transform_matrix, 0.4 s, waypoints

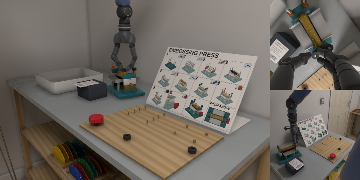R 760 -41 164, 0 0 -100, 73 -68 0, 16, tips 0 -21 177, 15 16 178, -15 18 178. Base. Camera 107 -975 389, 58 76 -29, 79 -61 0
matrix: 0.683 0.730 -0.004 0.760 0.730 -0.683 0.001 -0.041 -0.002 -0.004 -1.000 0.164; gripper: 0.016; thumb: 0.000 -0.021 0.177; index: 0.015 0.016 0.178; middle: -0.015 0.018 0.178
base: 0.000 0.000 0.000

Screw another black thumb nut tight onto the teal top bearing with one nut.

matrix: 1.000 0.025 -0.006 0.761 0.025 -1.000 -0.003 -0.041 -0.006 0.003 -1.000 0.162; gripper: 0.000; thumb: 0.000 -0.007 0.173; index: 0.015 0.011 0.176; middle: -0.015 0.011 0.175
